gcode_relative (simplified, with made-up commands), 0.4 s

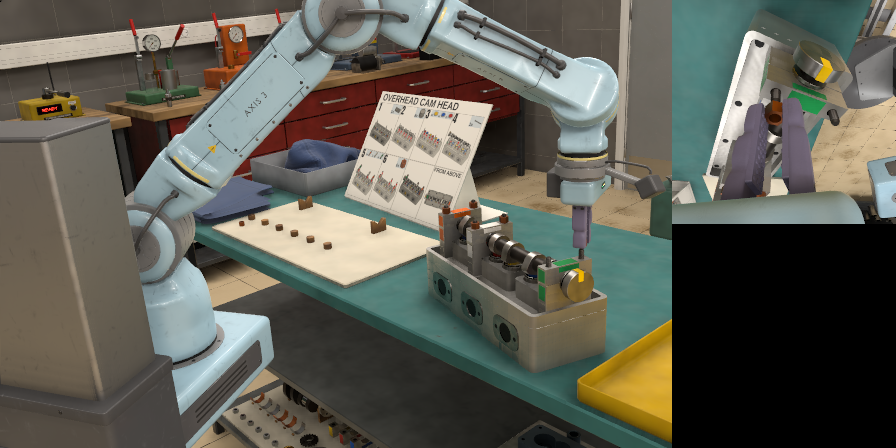R 264 -565 183, -1 0 -100, -98 18 1, 12. Base. Camera -688 -627 535, 87 39 -32, 38 -92 -9

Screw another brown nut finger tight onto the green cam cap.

G91 G1 X0.5 Y0.2 Z-6.3 A0.2 B0.0 C-0.4 S0.0
